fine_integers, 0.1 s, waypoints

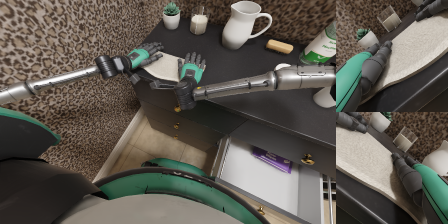R 514 46 811, 42 2 -91, 91 -2 42, 30, tips 56 104 74, 27 143 97, 4 153 101, -17 145 97, -40 123 85. L 548 217 811, 39 -19 -90, -83 36 -43, 29, tips 55 -104 74, 26 -143 97, 5 -153 102, -18 -145 98, -40 -123 85. Base. Head 14 55. Camera 131 18 1250, 43 14 -89, 24 -97 -4
51371,4569,81100,20061,19771,4592,2952,5572,10378,7429,2688,14340,9705,441,15318,10139,-1728,14534,9717,-3987,12268,8470,54804,21726,81066,-15650,23958,-5545,2919,5542,-10372,7389,2628,-14254,9745,456,-15327,10157,-1759,-14491,9782,-3969,-12268,8516,0,0,0,2434,9610

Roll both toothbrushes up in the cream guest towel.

52113,4362,80901,20110,19765,4586,3012,5498,10389,7428,2680,14299,9652,440,15304,10155,-1793,14491,9768,-3995,12311,8502,55510,21598,80837,-15606,23972,-5596,2870,5565,-10321,7495,2595,-14186,9747,449,-15326,10240,-1763,-14487,9787,-4014,-12217,8563,6,-3,2,2416,9588
